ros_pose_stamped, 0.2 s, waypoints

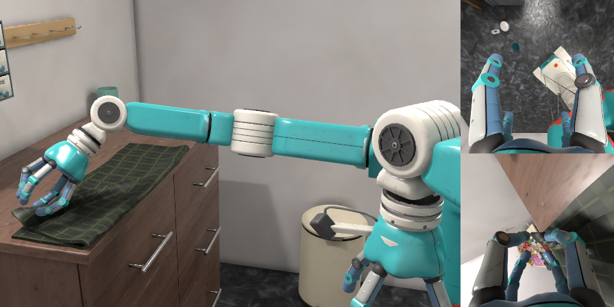R 708 -619 858, 76 8 -65, -47 75 -46, 36, tips 0 -25 123, 24 0 123, 0 25 123, -24 0 123. L 418 -27 886, 0 0 -100, 0 -100 0, 126, tips 0 73 123, 73 0 123, 0 -73 123, -73 0 123. Camera 807 260 1249, -48 -80 -35, -86 51 0
right_pose: {position: {x: 0.7075, y: -0.6186, z: 0.8575}, orientation: {x: -0.334, y: 0.843, z: -0.115, w: 0.405}}
right_gripper: {position: 0.0356}
right_thumb: {thumb_x: 0.0000, thumb_y: -0.0245, thumb_z: 0.1230}
right_index: {index_x: 0.0243, index_y: 0.0000, index_z: 0.1230}
right_middle: {middle_x: 0.0000, middle_y: 0.0245, middle_z: 0.1227}
right_ring: {ring_x: -0.0240, ring_y: 0.0000, ring_z: 0.1233}
left_pose: {position: {x: 0.4181, y: -0.0267, z: 0.8863}, orientation: {x: -1.000, y: 0.000, z: 0.002, w: 0.000}}
left_gripper: {position: 0.1261}
left_thumb: {thumb_x: 0.0000, thumb_y: 0.0727, thumb_z: 0.1231}
left_index: {index_x: 0.0728, index_y: 0.0000, index_z: 0.1231}
left_middle: {middle_x: 0.0000, middle_y: -0.0728, middle_z: 0.1231}
left_ring: {ring_x: -0.0728, ring_y: 0.0000, ring_z: 0.1231}

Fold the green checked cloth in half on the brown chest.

right_pose: {position: {x: 0.6934, y: -0.6069, z: 0.8691}, orientation: {x: -0.311, y: 0.856, z: -0.138, w: 0.389}}
right_gripper: {position: 0.0345}
right_thumb: {thumb_x: 0.0000, thumb_y: -0.0235, thumb_z: 0.1230}
right_index: {index_x: 0.0233, index_y: 0.0000, index_z: 0.1230}
right_middle: {middle_x: 0.0000, middle_y: 0.0240, middle_z: 0.1227}
right_ring: {ring_x: -0.0230, ring_y: 0.0000, ring_z: 0.1233}
left_pose: {position: {x: 0.4179, y: -0.0269, z: 0.8863}, orientation: {x: -1.000, y: 0.000, z: 0.002, w: 0.001}}
